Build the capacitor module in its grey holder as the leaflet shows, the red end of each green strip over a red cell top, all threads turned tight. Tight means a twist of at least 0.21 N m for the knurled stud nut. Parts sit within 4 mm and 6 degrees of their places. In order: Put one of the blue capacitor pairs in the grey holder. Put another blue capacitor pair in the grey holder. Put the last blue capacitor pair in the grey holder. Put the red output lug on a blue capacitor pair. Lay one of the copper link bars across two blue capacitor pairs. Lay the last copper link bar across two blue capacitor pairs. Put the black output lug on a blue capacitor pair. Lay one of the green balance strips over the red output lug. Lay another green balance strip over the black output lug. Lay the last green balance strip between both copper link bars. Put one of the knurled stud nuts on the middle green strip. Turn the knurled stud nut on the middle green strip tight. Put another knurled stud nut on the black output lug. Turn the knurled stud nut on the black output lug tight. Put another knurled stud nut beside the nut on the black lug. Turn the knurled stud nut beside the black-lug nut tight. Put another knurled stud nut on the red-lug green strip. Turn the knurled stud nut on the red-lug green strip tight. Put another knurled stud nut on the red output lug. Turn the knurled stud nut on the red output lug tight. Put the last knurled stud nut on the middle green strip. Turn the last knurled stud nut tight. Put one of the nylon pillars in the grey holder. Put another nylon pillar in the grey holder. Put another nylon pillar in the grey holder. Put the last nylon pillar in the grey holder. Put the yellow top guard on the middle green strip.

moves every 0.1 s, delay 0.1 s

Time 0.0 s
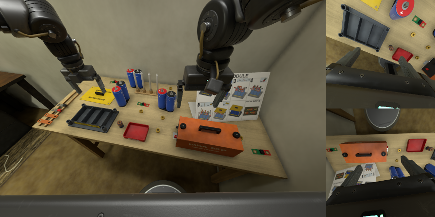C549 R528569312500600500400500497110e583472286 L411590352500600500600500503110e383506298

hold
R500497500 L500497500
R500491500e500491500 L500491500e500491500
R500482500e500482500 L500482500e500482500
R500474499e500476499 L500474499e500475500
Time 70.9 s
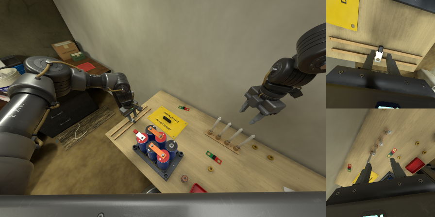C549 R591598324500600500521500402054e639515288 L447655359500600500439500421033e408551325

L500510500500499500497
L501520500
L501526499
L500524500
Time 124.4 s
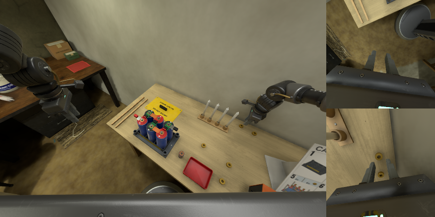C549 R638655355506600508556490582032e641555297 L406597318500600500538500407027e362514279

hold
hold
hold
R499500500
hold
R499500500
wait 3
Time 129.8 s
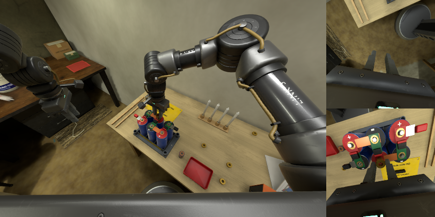C549 R492622341500600500417500556027e548528328 L407597318500600500538500407027e362514279

hold
hold
hold
hold
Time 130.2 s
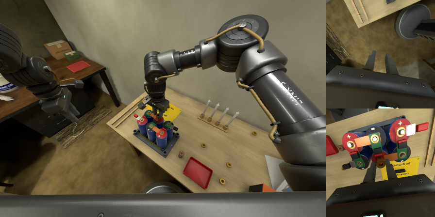C549 R492622341500600500417500556027e548528328 L407597318500600500538500407027e362514279

R501501499
R502501498
R502502498
R501502499
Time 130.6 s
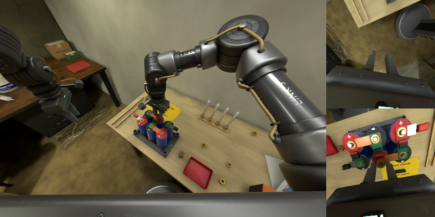C549 R493622341500600500417500556027e548528329 L406597318500600500538500407027e362514279

R500503500
R500503500
R500503500
R500504500
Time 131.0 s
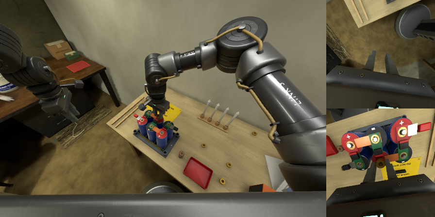C549 R493624341500600501417500556027e548529329 L407597318500600500538500407027e362514279

R501504499
R500503499
R500500500
hold
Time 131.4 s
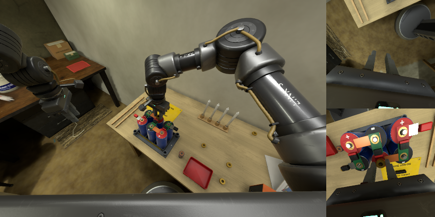C549 R493624341500600500417500556027e547530329 L407597318500600500538500407027e362514279

hold
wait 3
R501500500500524500500
R501500500499549500500
R501500500499563500500e504506502
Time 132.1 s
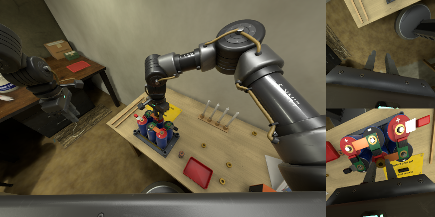C549 R493624341500600500438500579027e548532330 L407597318500600500538500407027e362514279

R501500500500564500500
R501500499500563500500e501499500
R501500499500564500500
R501500499500564500500e499496499
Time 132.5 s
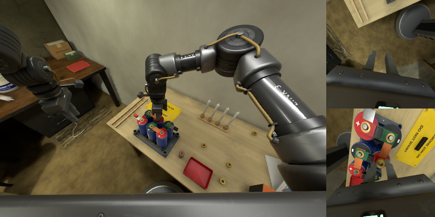C549 R493624341500600500522500598026e549533330 L407597318500600500538500407027e362514279

R501500499500564499500
R501500499500563499500e498497499
R501500499500563500500
R501500499500564500500e501499500
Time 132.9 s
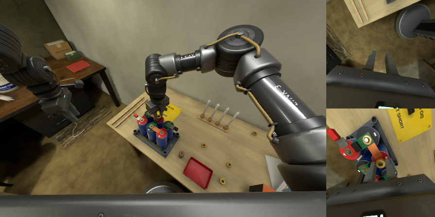C549 R493624341500600500589500545026e549533330 L407597318500600500538500407027e362514279

R501500499500564500500e500500500
R501500499500565500500e498496499
R501500499500564500500e499500500
R500500499499563500500e499501500
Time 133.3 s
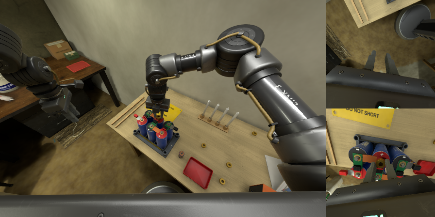C549 R493625341500600500591500459026e549533330 L407597318500600500538500407027e362514279

R500500499499564500500e500501500
R500500499500563500500e499501500
R500500499500564499500e498497499
R500500499499565500500e499500500
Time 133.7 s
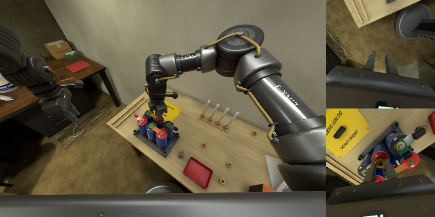C549 R493625341500600500526500404026e549533330 L406597318500600500538500407027e362514279

R500500499500564500500e500500500
R500500499500564500500e502503501
R500500499500564500500e502504501
R500500499500565500500e500501500
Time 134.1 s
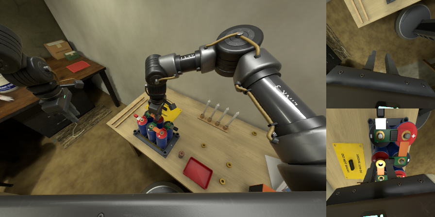C549 R493625341500600500443500418026e549533330 L407597317500600500538500407027e362514279

R500500500500561500500
R501500500500539500500
hold
hold
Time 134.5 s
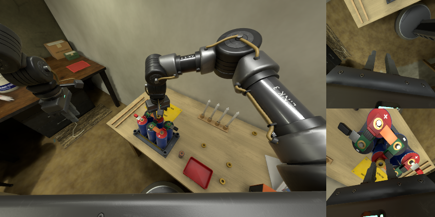C549 R493625341500600500407500463026e549535330 L407596318500600500538500407027e362514279

R501500500500500500500
hold
R501500500500500500510
R500500500500500500509
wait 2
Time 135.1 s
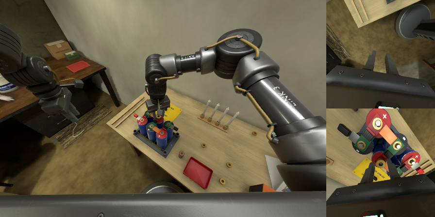C549 R493625341500600500407500463035e549535330 L407596318500600500538500407027e362514279

R500499499500487500500
R500500499500463500500e498491498
R500500500500444500500
R501500500500438500500e494483495
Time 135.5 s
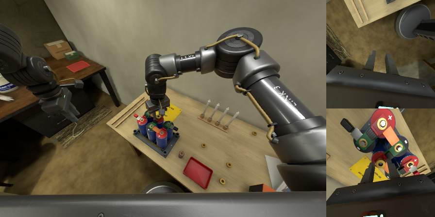C549 R493625341500600500424500435035e548532330 L407597318500600500538500407027e362514279

R501500500500437500500
R500500500500436500500
R500500499500436500500e494486495
R500499500500437500500
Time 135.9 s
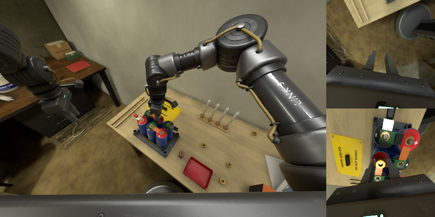C549 R493625341500600500500500400035e546526328 L407596318500600500538500407027e362514279

R501500500500436500500e492484493
R500500500500436500500
R500500499500436500500
R500499500500436500500e497494497
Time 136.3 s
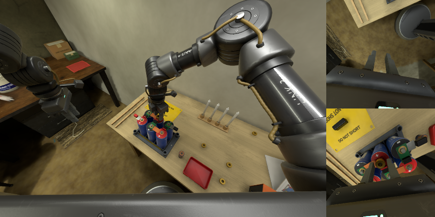C549 R493625341500600500578500438035e543520325 L407596318500600500538500407027e362514279

R501500500500437500500e501501501
R500500500499437501500e502503502
R501500500499436500500e500500500
R501500501500437500500e500498499
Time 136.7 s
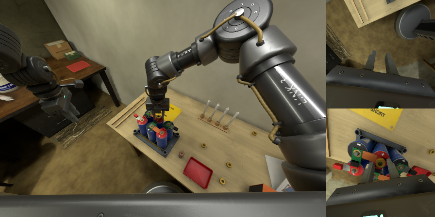C549 R493625341500600499598500520035e543520325 L407597318500600500538500407027e362514279

R500500500500436500500e500500500
R499500499500436501500e501499500
R500500499500436501500e501500500
R501500500500436500500e500500500
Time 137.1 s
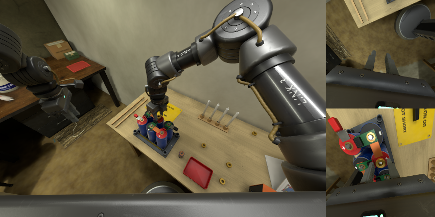C549 R493625341500600500546500589035e543520325 L407597318500600500538500407027e362514279

R500500500500437500500e501502501
R500500500500437500500e500500500
R500500500500436500500e500500500
R500500500500436500500e500499500
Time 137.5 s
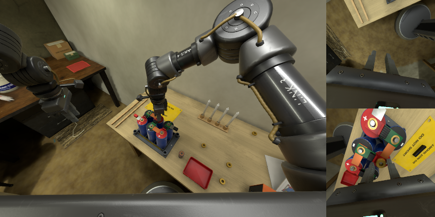C549 R493625341500600500461500592035e543520325 L407596318500600500538500407027e362514279

R500500500500436501500
R501500500500437500500
R500499500500450500500
R500500499500474500500
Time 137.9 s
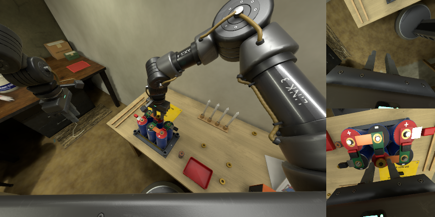C549 R493625341500600500404500529035e541517323 L406597317500600500538500407027e361514279

R500500500500492500500
hold
hold
hold
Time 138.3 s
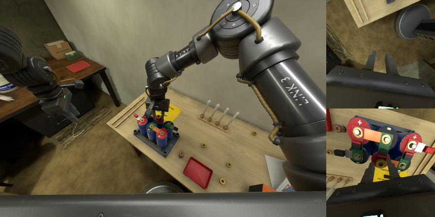C549 R493625341500600500401500515035e540517323 L407597318500600500538500407027e362514279

hold
R500500499
R501500499
hold
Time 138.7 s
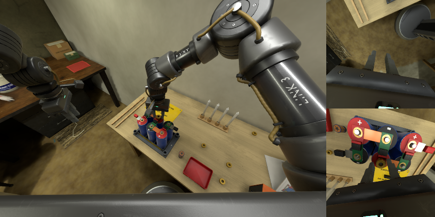C549 R493625341500600500401500515035e541517323 L407597318500600500538500407027e362514279

hold
hold
R500500500500500500465
hold
hold
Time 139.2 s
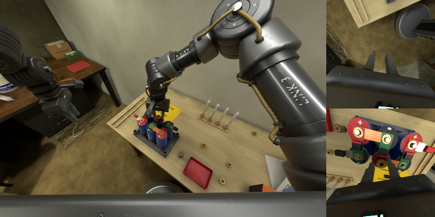C549 R493625341500600500401500516030e541517323 L407597318500600500538500407027e362514279

hold
hold
hold
R501500500500504500500
R501500500500524500500
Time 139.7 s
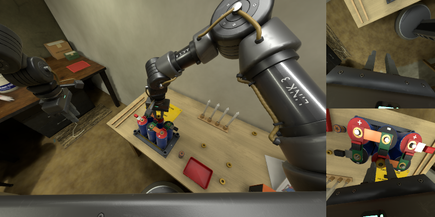C549 R493625341500600500401500517026e541517323 L407597318500600500538500407027e362514279

R500500500500546500500
R501500500500559500500
R501500500500561500500
R501500500500562500500
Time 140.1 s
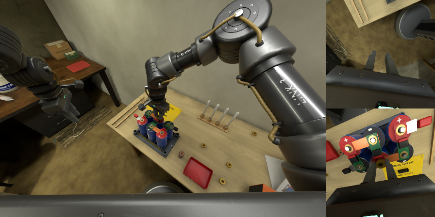C549 R493625341500600500437500578026e544522326 L407597317500600500538500407027e362514279

R501500500500562500500
R501500500500562500500
R501500500500562500500
R501500500500562500500
